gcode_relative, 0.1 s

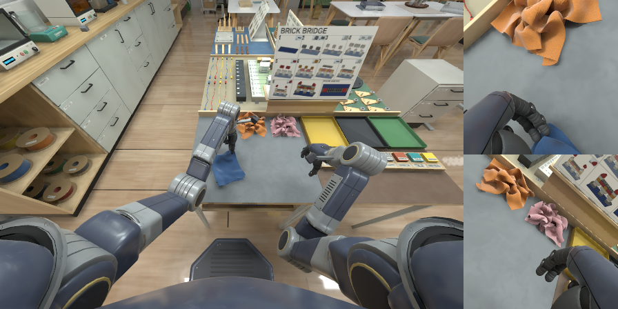R 431 -303 124, 0 1 -100, 100 0 0, 70, tips 15 4 124, 24 89 125, 6 89 125, -10 40 66, -21 39 60. L 560 -2 50, -43 -2 -90, -90 -5 43, 23, tips 15 -28 124, 23 -65 125, 6 -66 125, -10 -40 66, -21 -40 59. Base. Head 0 54. Camera 106 -1 645, 58 0 -81, 0 -100 0

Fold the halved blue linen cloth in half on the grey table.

T1 G91 G1 X0.0 Y0.0 Z0.0 A0.0 B0.0 C0.0 S69.5
T2 G91 G1 X4.1 Y-0.3 Z5.6 A0.0 B0.0 C0.0 S22.5
